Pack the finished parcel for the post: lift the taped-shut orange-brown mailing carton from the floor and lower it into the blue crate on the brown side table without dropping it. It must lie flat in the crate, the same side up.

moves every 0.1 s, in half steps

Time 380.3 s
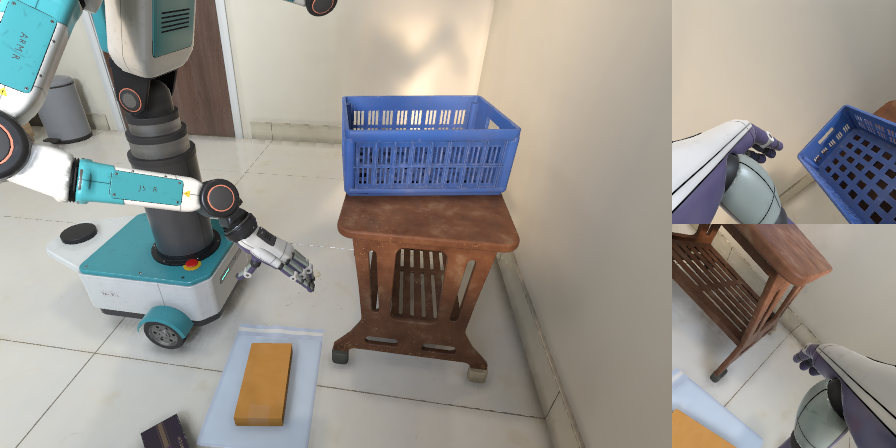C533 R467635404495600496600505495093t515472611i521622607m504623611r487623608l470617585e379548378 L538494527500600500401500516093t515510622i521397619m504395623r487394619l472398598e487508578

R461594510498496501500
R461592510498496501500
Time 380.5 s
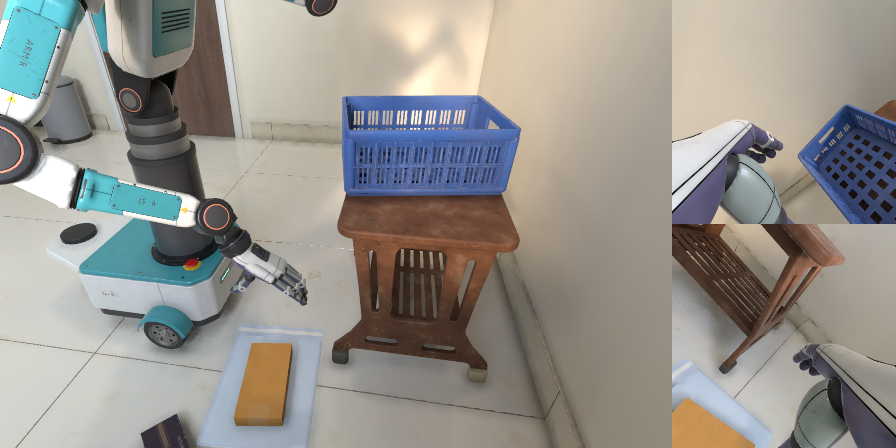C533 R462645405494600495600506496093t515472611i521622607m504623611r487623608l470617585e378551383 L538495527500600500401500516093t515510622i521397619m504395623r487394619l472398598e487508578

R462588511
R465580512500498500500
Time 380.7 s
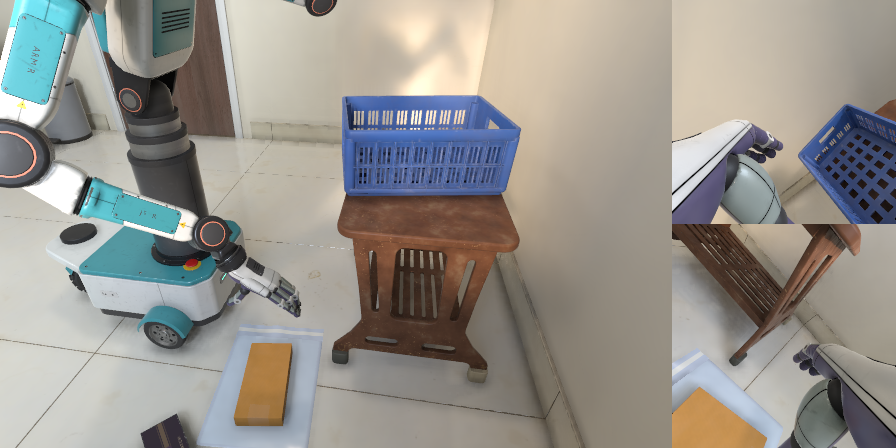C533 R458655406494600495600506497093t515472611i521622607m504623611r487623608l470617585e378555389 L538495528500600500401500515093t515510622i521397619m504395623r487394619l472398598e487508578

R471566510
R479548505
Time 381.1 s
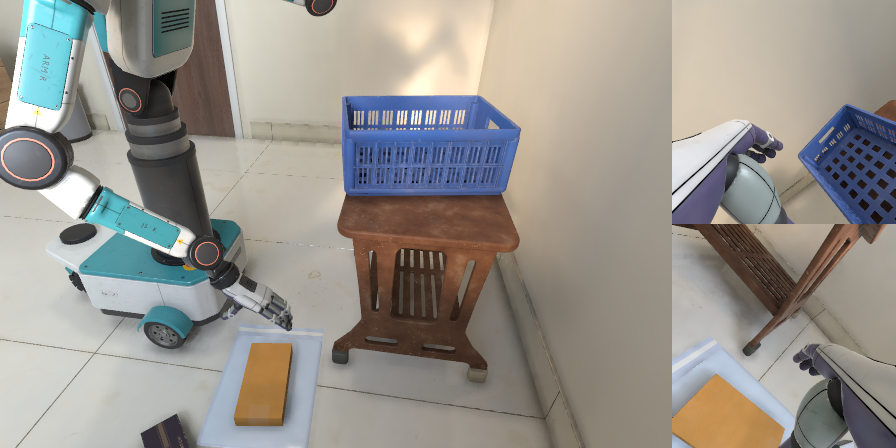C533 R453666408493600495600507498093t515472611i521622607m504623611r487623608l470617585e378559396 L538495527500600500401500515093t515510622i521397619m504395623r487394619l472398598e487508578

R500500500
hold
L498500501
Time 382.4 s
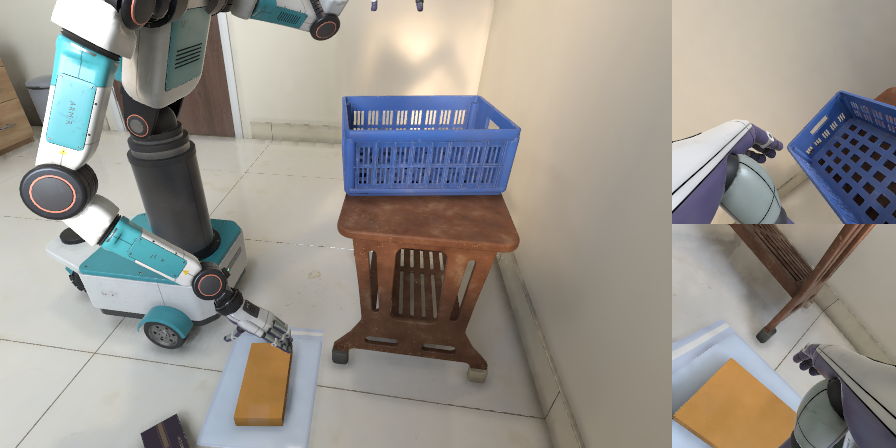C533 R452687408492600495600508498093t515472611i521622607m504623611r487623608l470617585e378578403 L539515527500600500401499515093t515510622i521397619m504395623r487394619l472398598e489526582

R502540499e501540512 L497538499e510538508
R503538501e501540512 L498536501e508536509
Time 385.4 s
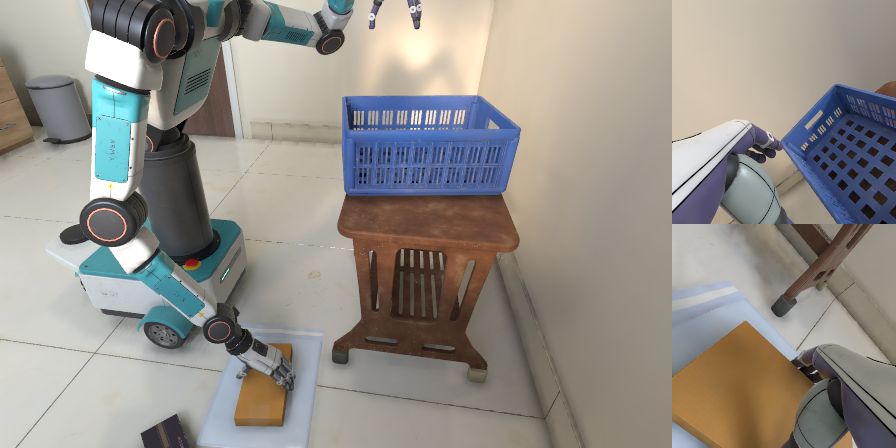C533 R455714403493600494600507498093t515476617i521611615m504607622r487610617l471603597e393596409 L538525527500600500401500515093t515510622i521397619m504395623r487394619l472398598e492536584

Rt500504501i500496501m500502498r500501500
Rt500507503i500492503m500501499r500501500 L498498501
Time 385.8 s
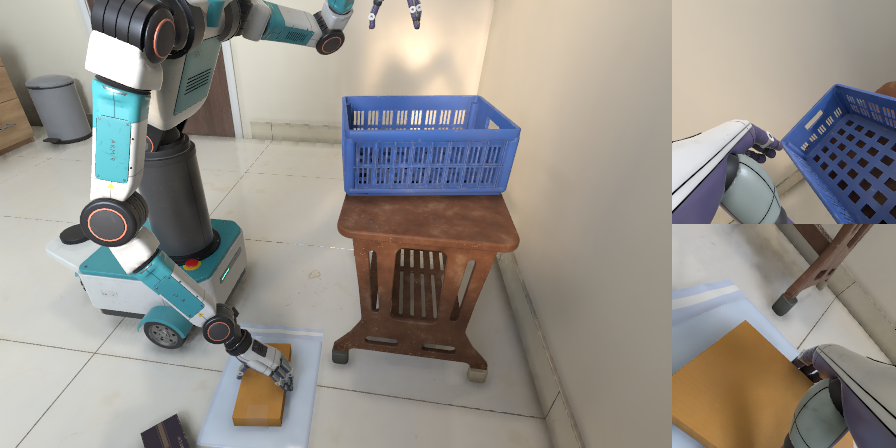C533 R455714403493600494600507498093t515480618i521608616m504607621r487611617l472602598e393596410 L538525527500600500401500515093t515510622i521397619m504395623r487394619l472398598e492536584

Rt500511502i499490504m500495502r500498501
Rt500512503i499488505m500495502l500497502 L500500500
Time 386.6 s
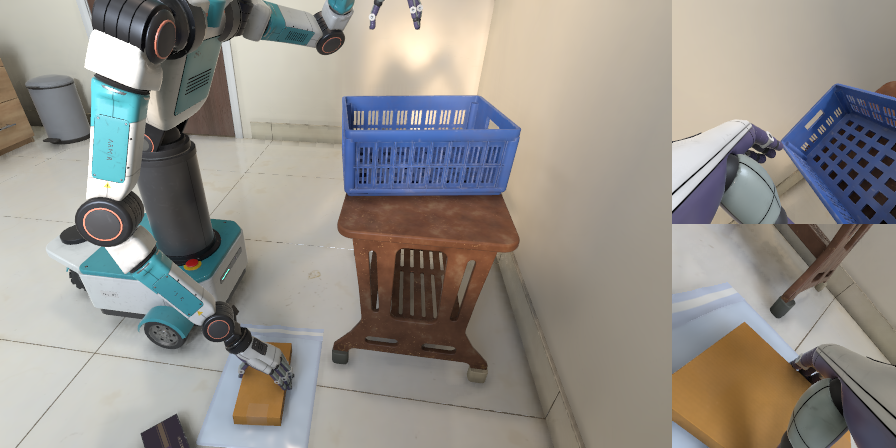C533 R455711403493600495600507498093t516484619i522610617m504605623r487608618l472598600e390595408 L538525527500600500401500515093t515510622i521397619m504395623r487394619l472398598e492536584

R500450500
R498442501t498518503i499480506m500492501r500496501 L497498499
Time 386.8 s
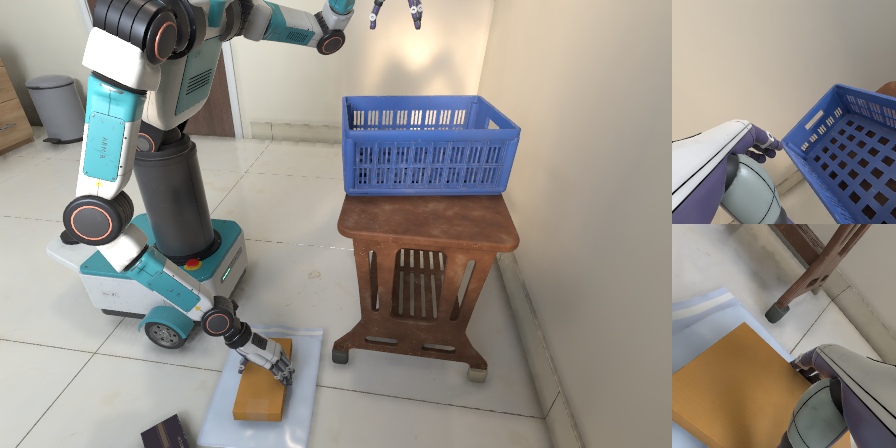C533 R455706403493600495600507498093t516484620i522610617m504605623r487608618l472598600e386593406 L538525527500600500401500516093t515510622i521397619m504395623r487394619l472398598e493536584

R497440499t498519503i499479506r501497501
R503444501t498520503i499478506m500491501
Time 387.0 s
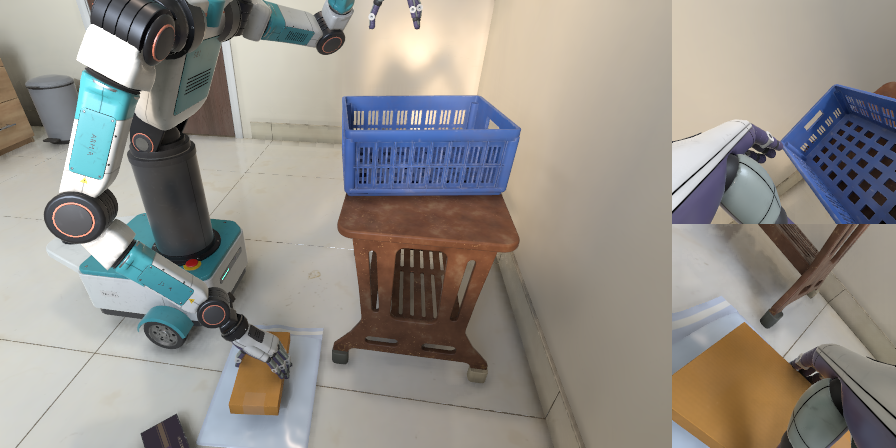C533 R454700403493600495600507498093t516484620i521610616m504605623r488607618l472598600e381590404 L538524527500600500401500516093t515510622i521397619m504395623r487394619l472398598e493536584

R506454501t498522503i499477506r500498501 L499500503
R504468502
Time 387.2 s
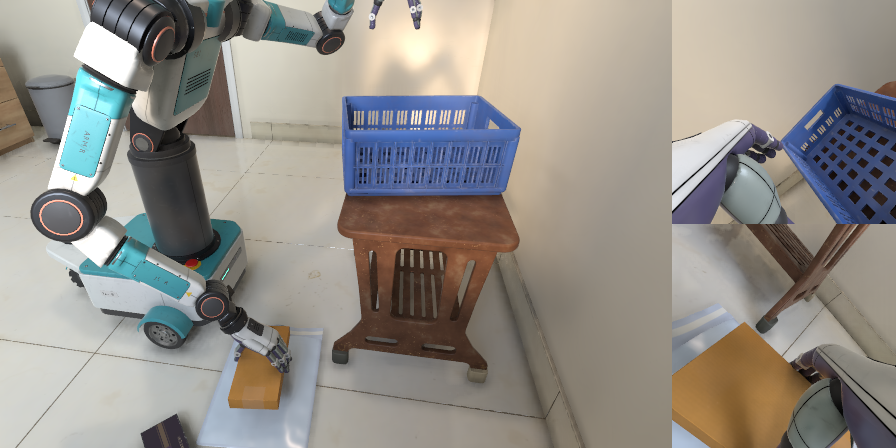C533 R455695403493600494600507498093t516484620i521609617m504605623r488607618l472598600e378587402 L538525527500600500401500516093t515510622i521397619m504395623r487394619l472398598e492536584

R504482502t498524503i499477506m500490501r500496501
L500498500
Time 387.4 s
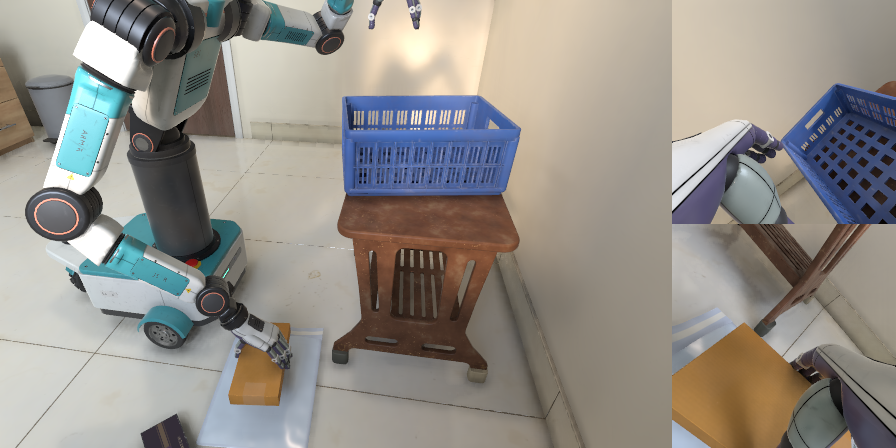C533 R455692404493600495600507499093t516485620i521609617m504605623r488607618l472598600e377587401 L537525528500600500401500515093t515510622i521397619m504395623r487394619l472398598e492536584

Rt498526503i500476506m500488501
R499498498
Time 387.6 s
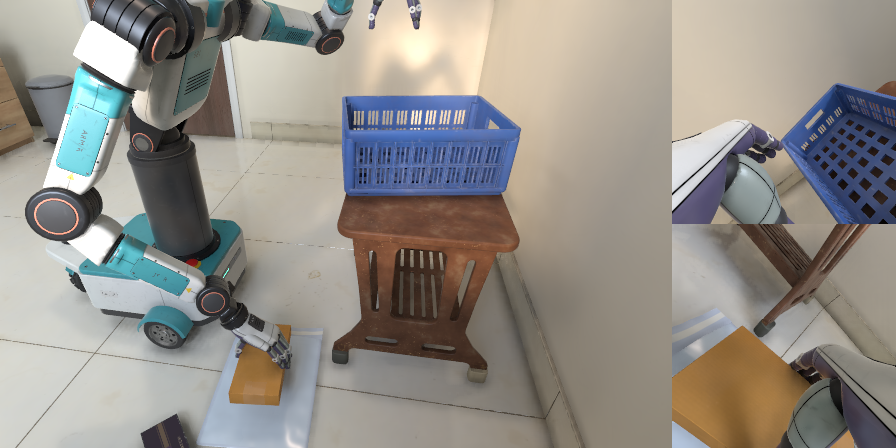C533 R455692404493600495600507498093t516485620i521608617m504605623r488607618l472598600e377587401 L538525528500600500401500515093t515510622i521397619m504395623r487394619l472398598e492536584

R499498498
hold
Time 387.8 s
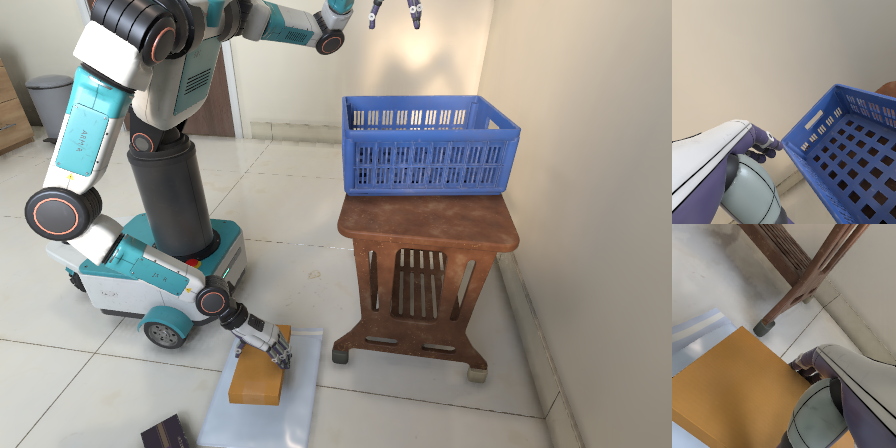C533 R455692404493600495600507498093t516485620i521608617m504605622r488607618l472598600e377587401 L538525527500600500401500516093t515510622i521397619m504395623r487394619l472398598e492536584

L498498501
R502490499t497525503i499477506m501487502r500497501e498492501 L496486501e497486502
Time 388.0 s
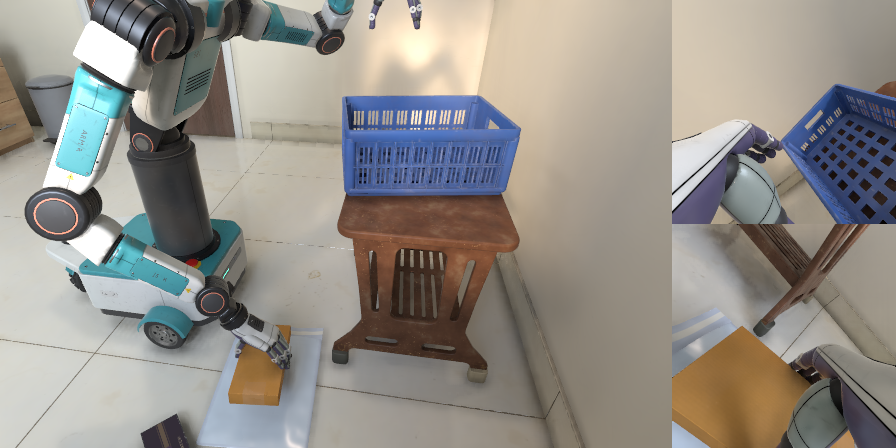C533 R455692404493600495600507498093t516485620i521608617m504605622r488607618l472598600e377587401 L538525527500600500401500516093t515510622i521397619m504395623r487394619l472398598e492536584

R503472498499500498500e495480503 L496468501e492470503
R503456498e492468506 L496452501499500498500e490456499
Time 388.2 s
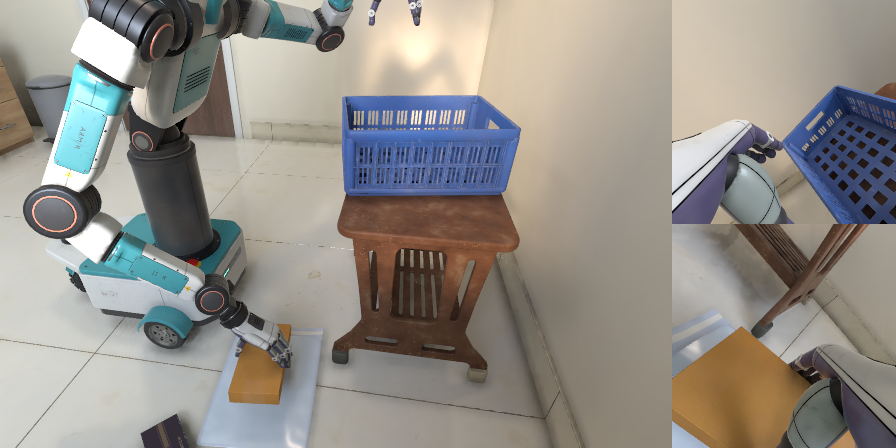C533 R456690403494600494600506498093t515485620i521608617m504605623r488607618l472598600e377585401 L537521527500600500401500515093t515510622i521397619m504395623r487394619l472398598e492532584

R503448501e489462505 L497446499e492450496
R501450502e491462504 L498450501e492452496
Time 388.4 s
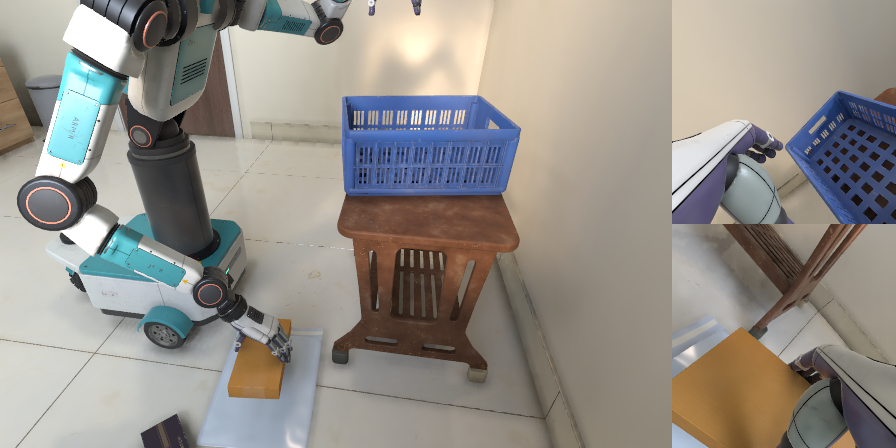C533 R456686403494600494600506498093t515485620i521607617m504605623r488607618l472598601e375581402 L537517527501600499401501516093t515510622i521397619m504395623r487394619l472398598e491527584

R500454500e492462503 L498454501502500499500e491456497
R500458500e495464503 L500460500e489458498
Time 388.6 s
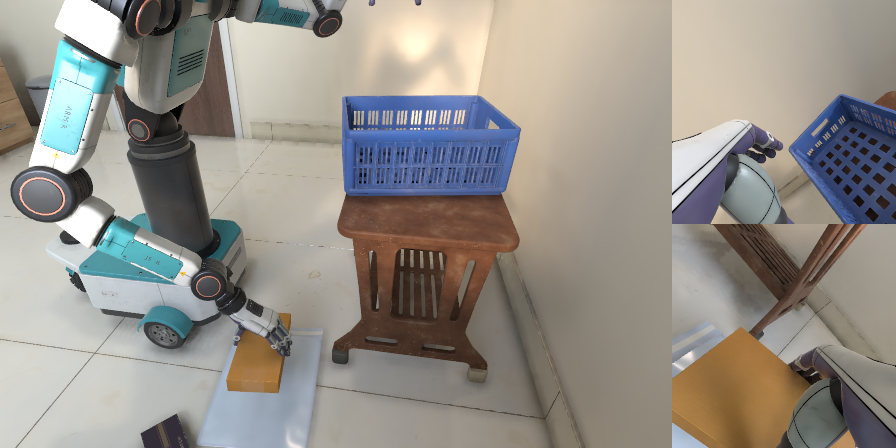C533 R456680403494600494600506498093t515485620i521607617m504605623r488607618l472598600e375577402 L537511527501600499401501516093t515510622i521397619m504395623r487394619l472398598e490522583

R498458501t497524502r500496501e495464503 L500462500e489460498
R497460502e495464503 L500464500e489462498
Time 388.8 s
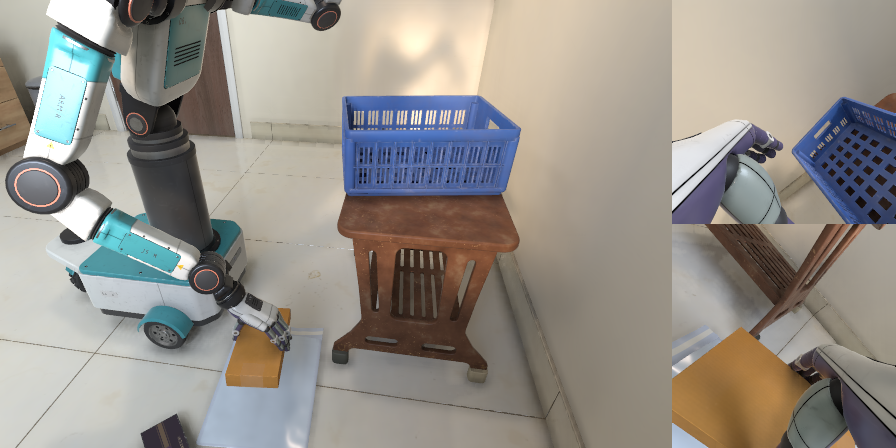C533 R456675403494600494600506498093t515485620i521607617m504605623r488607618l472598601e374573402 L537506527501600500401501516093t515510622i521397619m504395623r487394619l472398598e489517583

R496462501e495464503 L502462499e489460498
R496466501m501486501r500488503e497466507 L502468499e489462498
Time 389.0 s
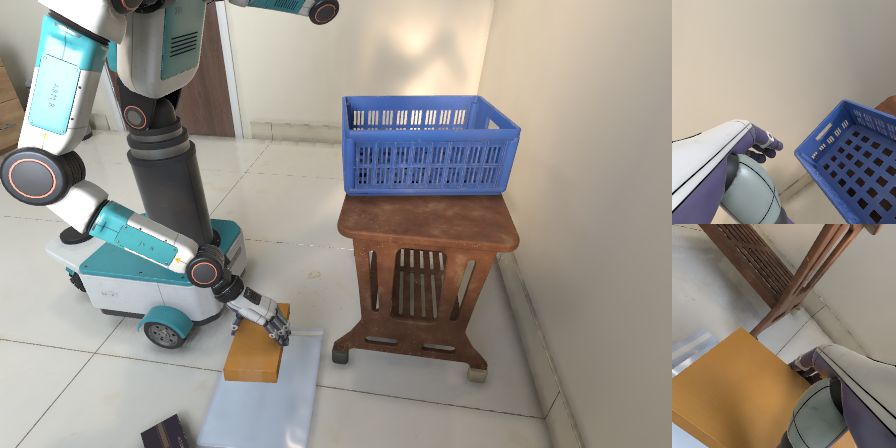C533 R456671403494600494600506498093t515485620i521607617m504605623r488607618l472598601e374569403 L537503527501600500401501516093t515510622i521397619m504395623r487394619l472398598e488513583

R496476501501500502500e501470509 L502480499499500503500e486472497
R496490501 L503494501
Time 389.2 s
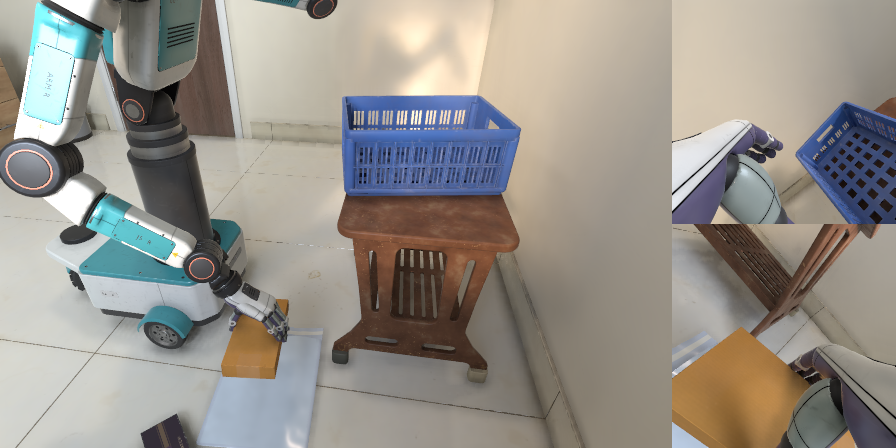C533 R456668403494600494600506498093t516485620i521607618m504605623r488606618l472598601e374565404 L538500527501600500401501516093t515510622i521397619m504395623r487394619l472398598e486510582

R497498499
hold
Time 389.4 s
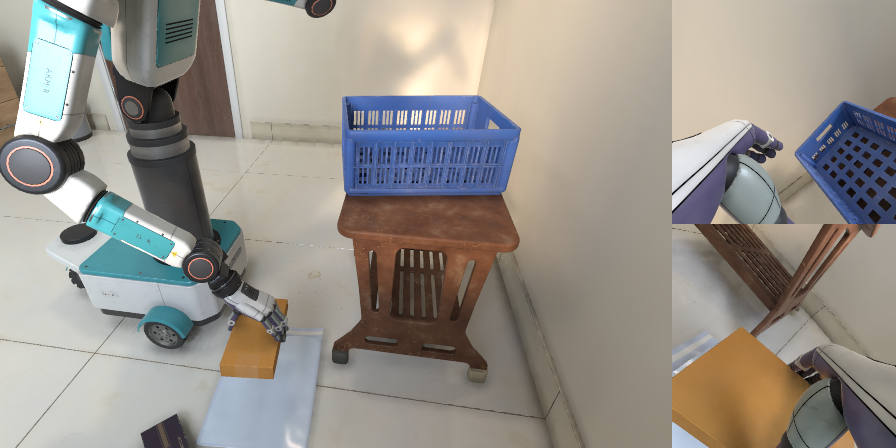C533 R455668404493600495600507498093t516485620i521607618m504604623r487605618l472598601e374565404 L538500527499600500401499516093t515510622i521397619m504395623r487394619l472398598e486510582

Rt495523502
hold
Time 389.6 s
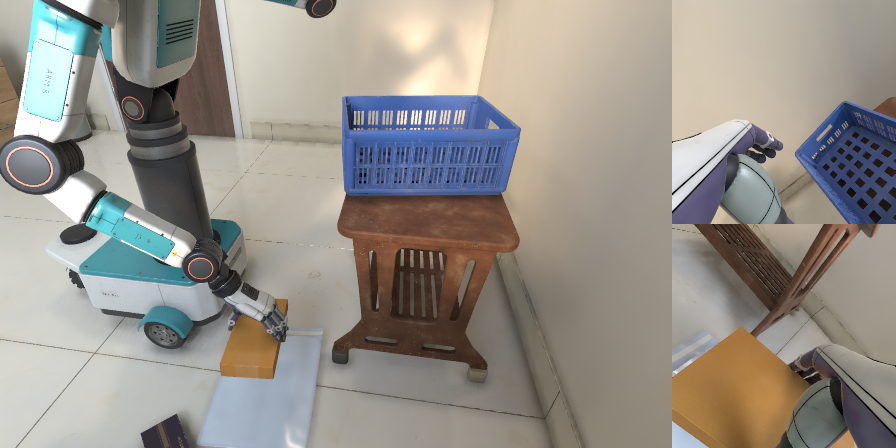C533 R455668403493600495600507498093t516485620i521607618m504604623r487605618l472598601e374565404 L538500527500600500401500516093t515510622i521397619m504395623r487394619l472398598e486509582

R502490499
R506468501500498500500
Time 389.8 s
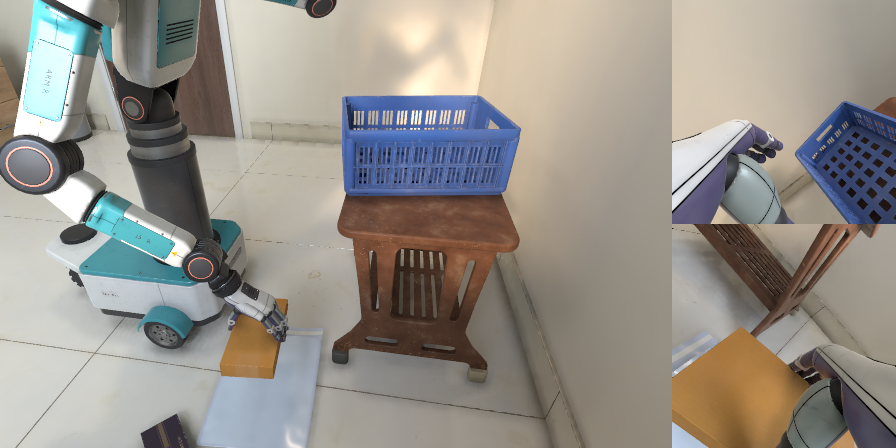C533 R455668403493600495600507498093t516485620i521607618m504604623r487605618l472598601e374565404 L538500527500600500401500516093t515510622i521397619m504395623r487394619l472398598e486509582

R513444501500496500500
R518420502500494500500
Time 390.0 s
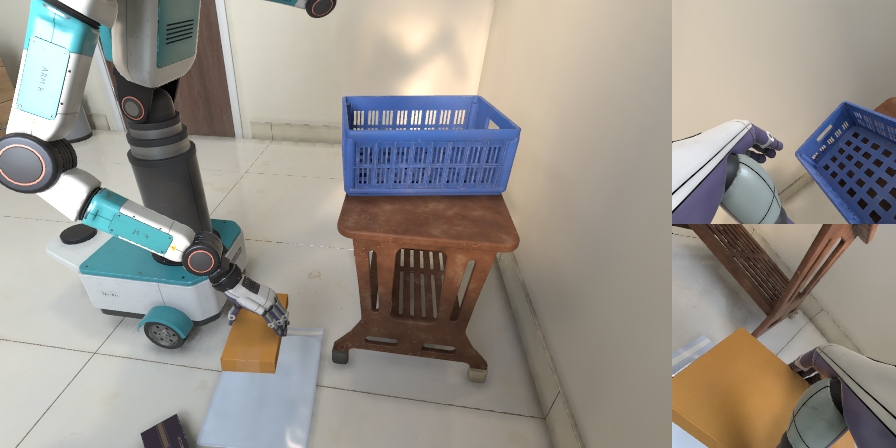C533 R457662404493600495600507500093t516485620i521607618m504604623r487605618l472598601e372563401 L538500527500600500401500516093t515510622i521397619m504395623r487394619l472398598e486509582

R523406502500494500500t494522502i500478505m501487502r501489503
R524398500500494500500
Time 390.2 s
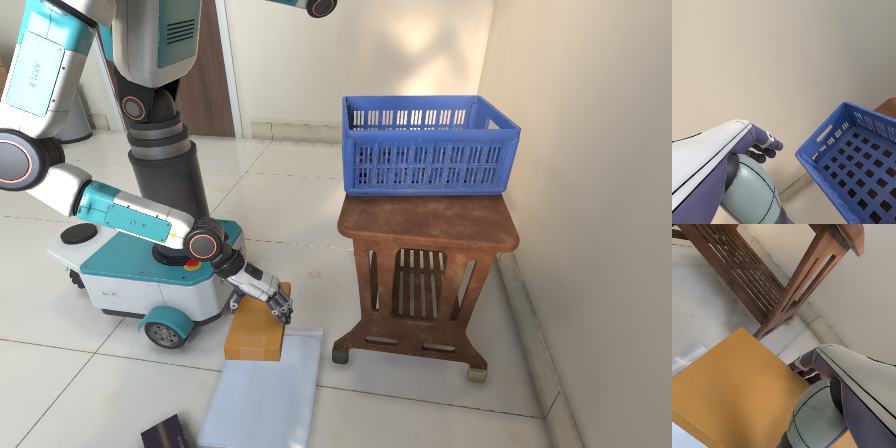C533 R459652404493600495600507502093t516485620i521607618m504604623r487605618l472598601e370560397 L539500527500600500401500516093t515510622i521397619m504395623r487394619l472398598e487509582

R526396499500494500500
R528396498500494500500 L497498499
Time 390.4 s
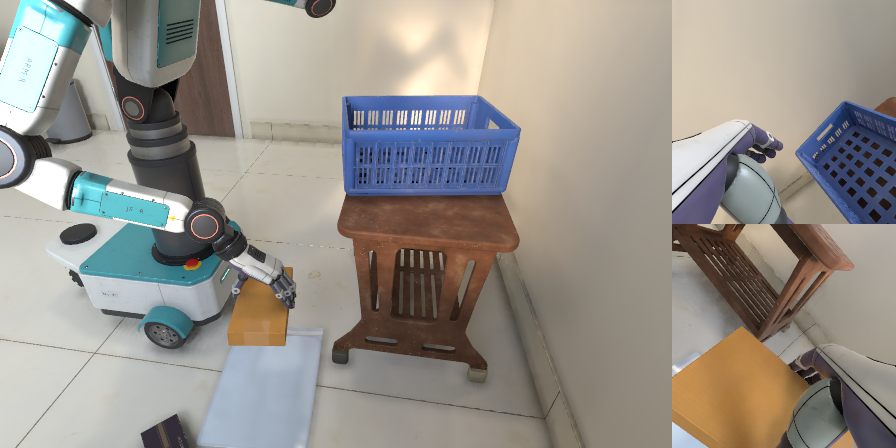C533 R462640404494600494600507505093t516485620i521607618m505604623r488605618l472598601e369557393 L537500528500600500401500515093t515510622i521397619m504395623r487394619l472398598e486509583

R529396497500494500500 L502500496
R534396497500496500500
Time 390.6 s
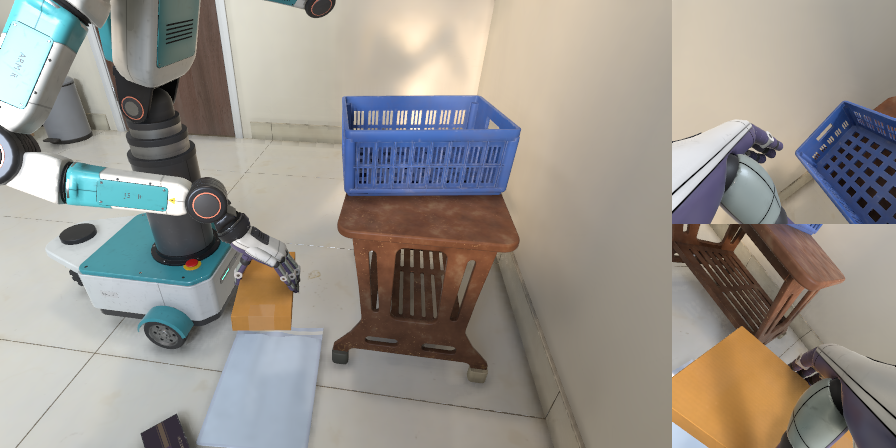C533 R465629404494600494600507507093t516485620i521606618m505604623r488605618l472598601e369554388 L537500527500600500401500515093t515510622i521397619m504395623r487394619l472398598e486509583

R537396497502496499500
R539398500502496499500
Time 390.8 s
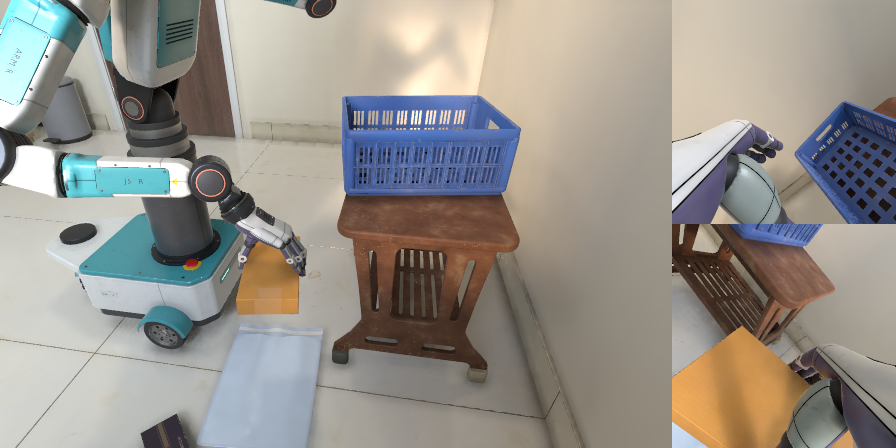C533 R469618403494600495599506508093t516485620i521606618m505604623r488605618l472598601e371552383 L538500527500600500401500516093t515510622i521397619m504395623r487394619l472398598e486509582

R540400502500494500500
R542400505500494500500
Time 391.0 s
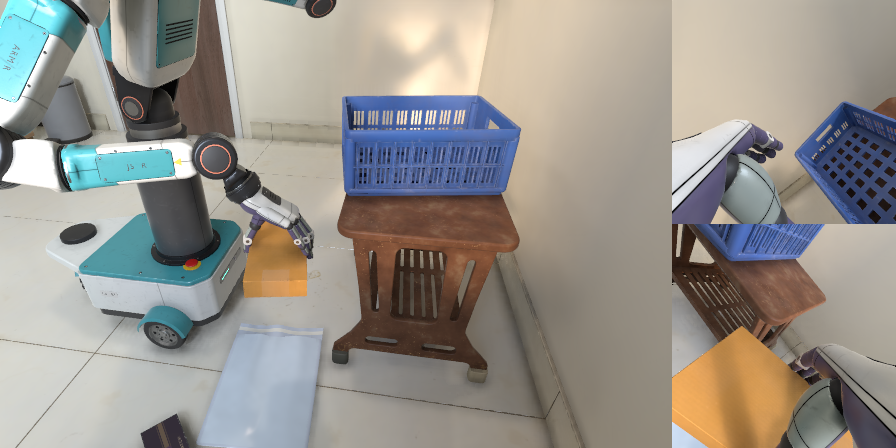C533 R473607403494600495599506510093t516485620i521606618m505604623r488605618l472598601e374551379 L538500527500600500401500516093t515510622i521397619m504395623r487394619l472398598e486509582

R544398509500496500500 L498498501
R547402512501496502500
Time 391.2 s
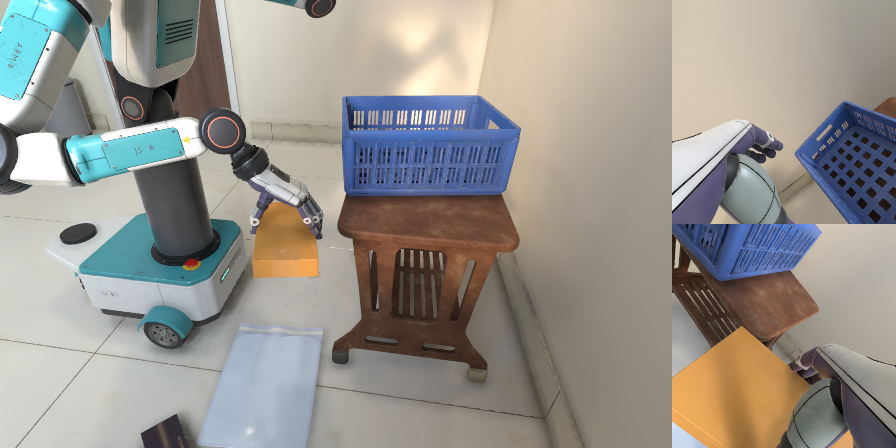C533 R478596404494600494599506511093t516485620i521606618m505604623r488605618l472598601e380551375 L538500527500600500401500516093t515510622i521397619m504395623r487394619l472398598e486509583

R551406514 L500498500
R553408515500498500500
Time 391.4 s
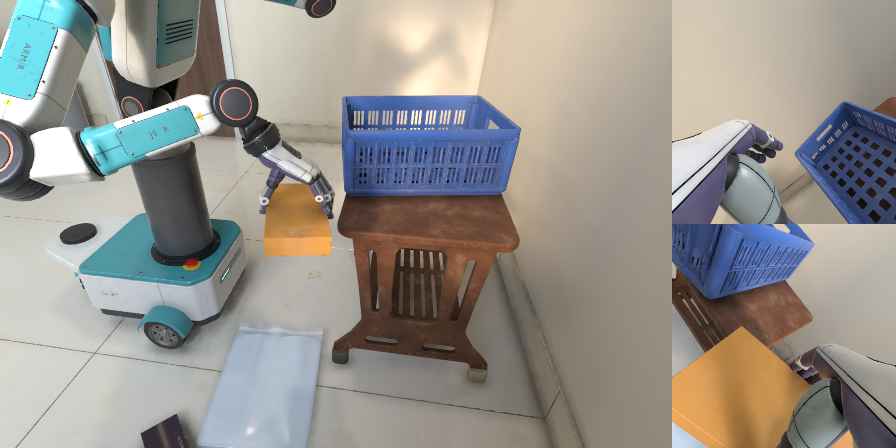C533 R483586406494600495599507513093t516485620i521606618m505604623r488605618l472598601e389552373 L538500527500600500401500516093t515510622i521397619m504395623r487394619l472398598e486509582

R554410519502498499500
R556416530
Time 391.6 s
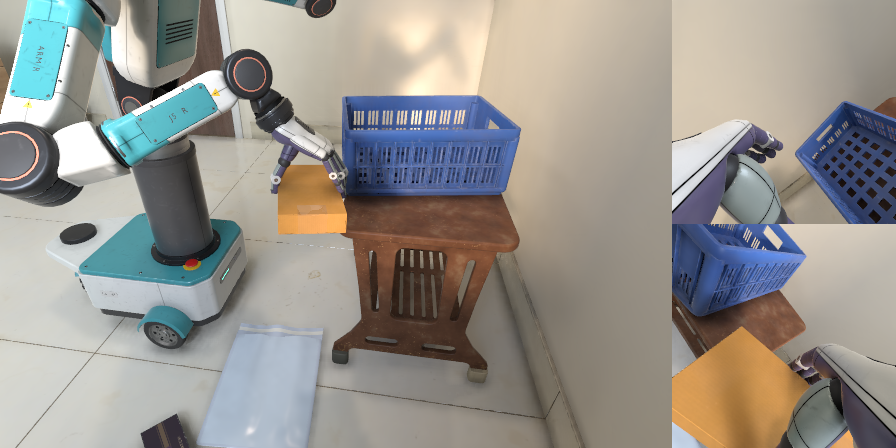C533 R489577408494600495599507514093t516485620i521606618m505604623r488605618l472598601e399553372 L538500527500600500401500515093t515510622i521397619m504395623r487394619l472398598e486509582

R560418539i500479505m500486501r500488503
R565426546
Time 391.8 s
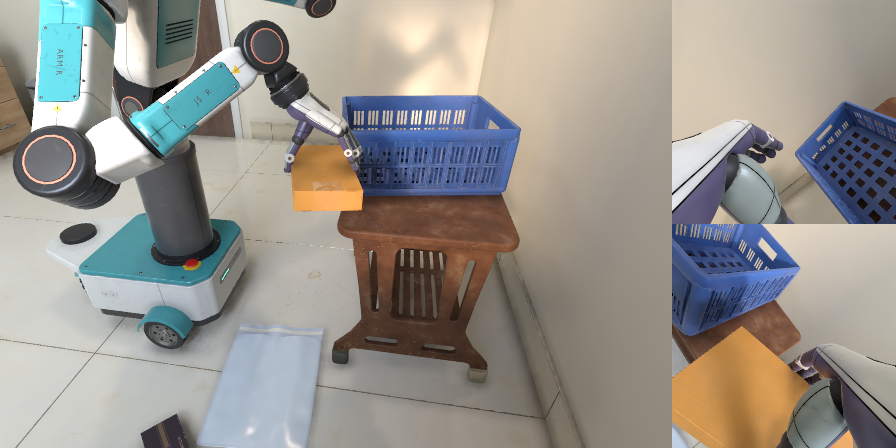C533 R496568412494600495599507514093t516485620i521606618m505604623r488605618l472598601e412554373 L538500527500600500401500516093t515510622i521397619m504395623r487394619l472398598e486509582

R563434551
R565444560
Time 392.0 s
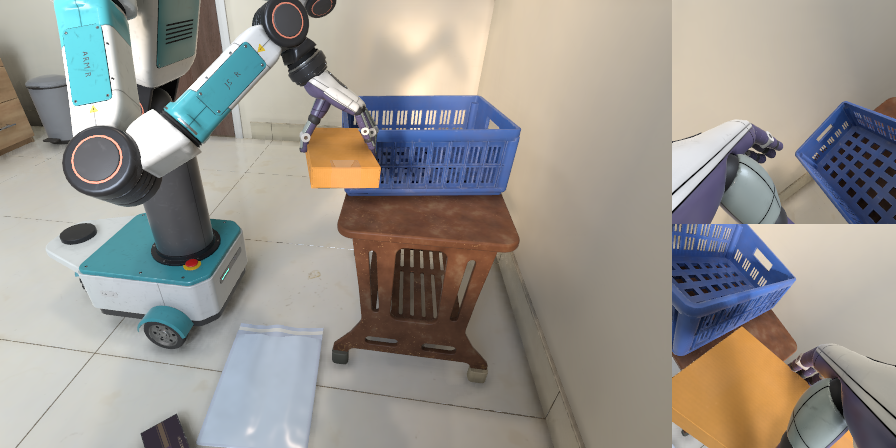C533 R503561417494600495599507514093t516485620i521606618m504604623r487605619l472598601e425555376 L538500527500600500401500516093t515510622i521397619m504395623r487394619l472398598e486509582

R569450567502500499500
R569456574
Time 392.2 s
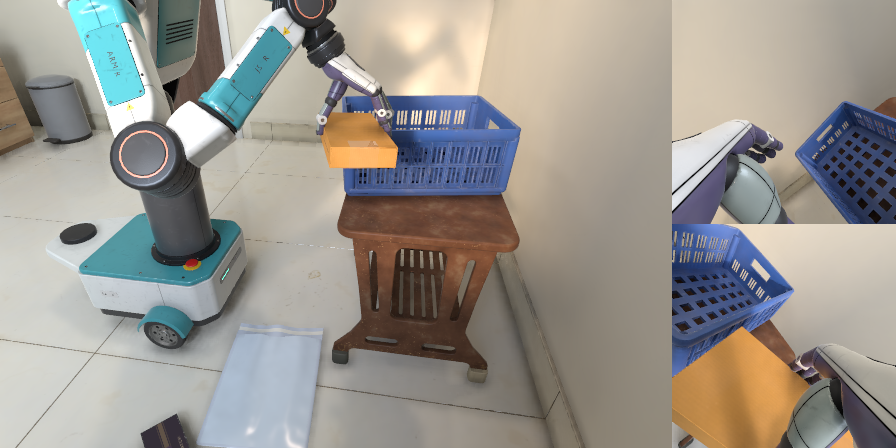C533 R510556425494600496599507514093t516485620i521606618m504604623r487605619l472598601e438555382 L538500527500600500401500515093t515510622i521397619m504395623r487394619l472398598e486509582

R567462578502502499500
R565472582
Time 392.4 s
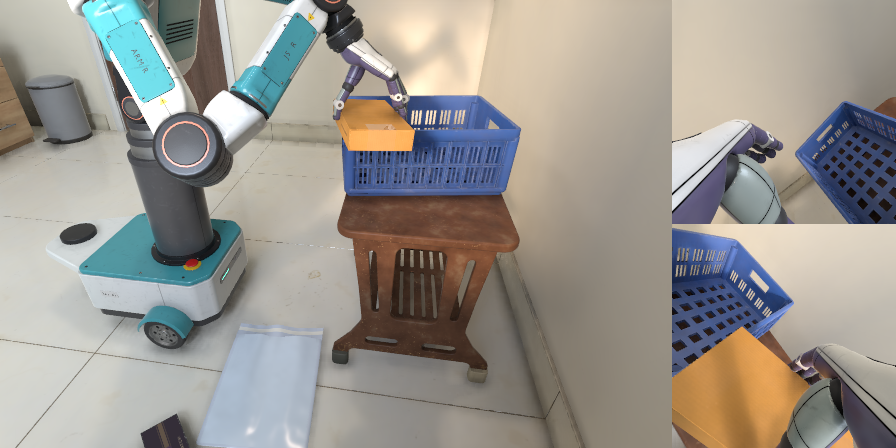C533 R518552433493600496599507513093t516485620i521606618m504604623r487605619l472598601e450553389 L538500527500600500401500516093t515510622i521397619m504395623r487394619l472398598e486509582

R563480583502504499500
R560486585
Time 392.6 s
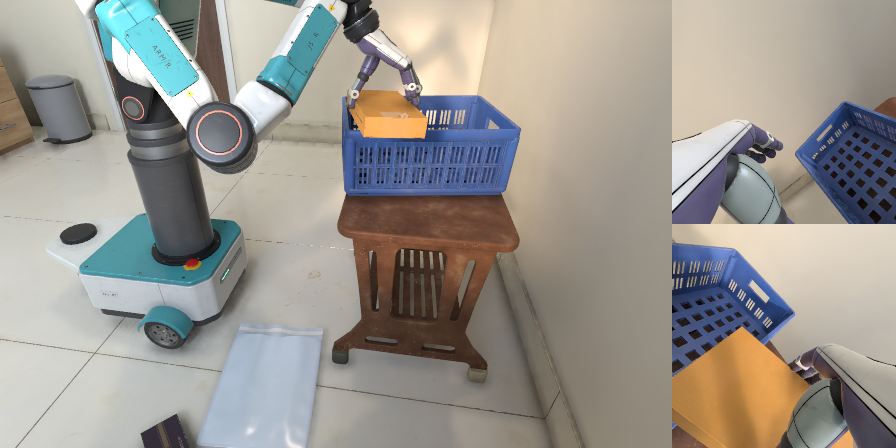C533 R525550442493600497599507512093t516485620i521606618m504604623r487605619l472598601e458551397 L538500527500600500401500516093t515510622i521397619m504395623r487394619l472398598e486509582

R556490587501504497500 L501500502
R554496587501504497500e557462546 L500498500
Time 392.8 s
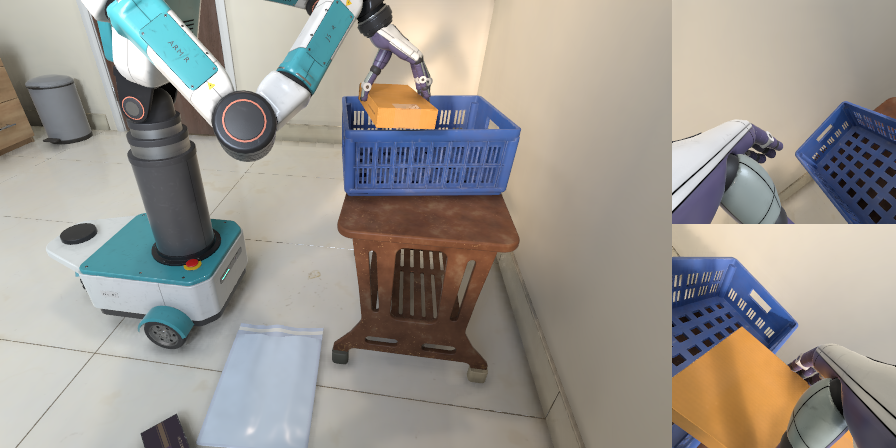C533 R531549452493600497599507510093t516485620i521606618m504604623r487605619l472598601e465549405 L538500527500600500401500516093t515510622i521397619m504395623r487394619l472398598e486509582

R552500588502504499500e560444525 L497498499
R551502591502506499500e563434525 L497498499
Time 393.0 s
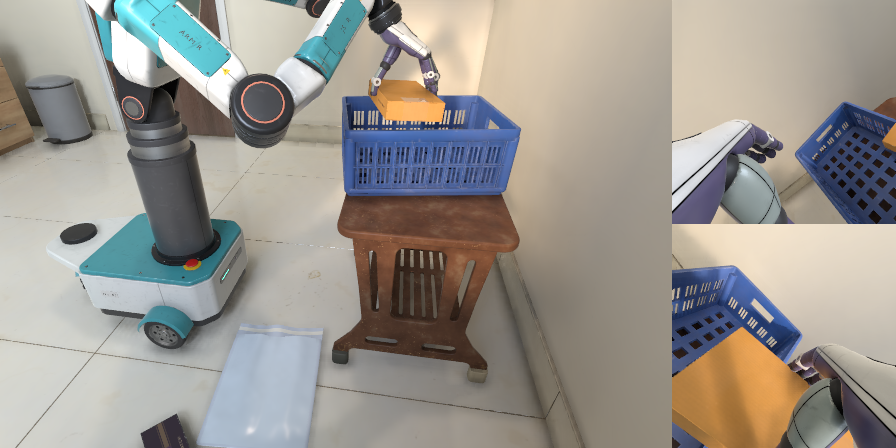C533 R537549461493600497599507509093t516485620i521606618m504604623r487605619l472598601e471543408 L538500527500600500401500516093t515510622i521397619m504395623r487394619l472398598e486509582

R550504596502506499500m501485502r501487503e561432536
R549506597502506499500e553436551 L499498503
